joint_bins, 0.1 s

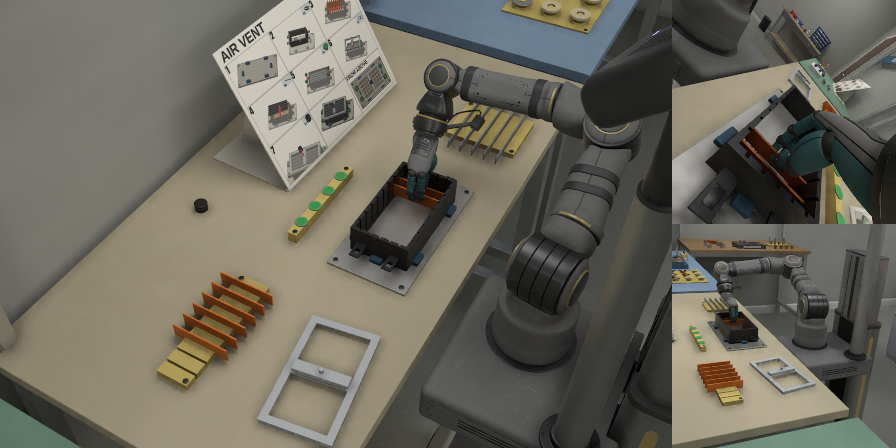R joints 99 66 88 101 -26 87 -96, 348 -155 901, 0 7 -100, -4 100 7, 1, tips 13 31 104, 20 45 105, 5 44 106. Torso joints 474. Base. Camera -81 847 1922, 37 -60 -71, -86 -51 -2

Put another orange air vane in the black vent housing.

128 128 128 128 128 128 128 9 128 128 128 128 129 128 128 128 128 128 128 128 128
